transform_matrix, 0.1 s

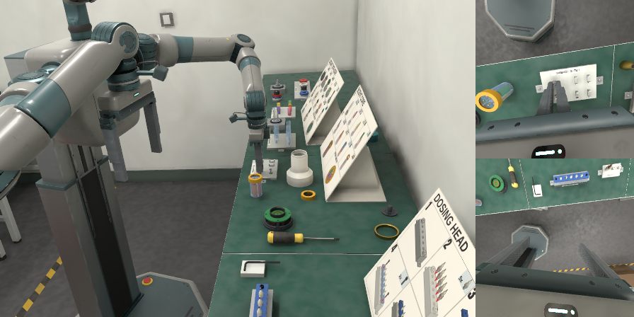R 414 -318 377, 0 0 -100, 0 -100 0, 128. L 448 324 34, 0 0 -100, -26 97 0, 8. Base. Camera 963 -1026 780, -37 82 -44, 93 37 -9
right matrix: 1.000 0.000 -0.002 0.414 0.000 -1.000 0.000 -0.318 -0.002 0.000 -1.000 0.377; gripper: 0.128
left matrix: -0.966 -0.258 -0.003 0.448 -0.258 0.966 0.000 0.324 0.003 0.001 -1.000 0.034; gripper: 0.008
base: 0.000 0.000 0.000

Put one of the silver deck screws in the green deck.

right matrix: 1.000 0.000 -0.002 0.414 0.000 -1.000 0.002 -0.318 -0.002 -0.002 -1.000 0.377
left matrix: -0.966 -0.258 -0.001 0.448 -0.258 0.966 0.000 0.324 0.001 0.000 -1.000 0.041; gripper: 0.000
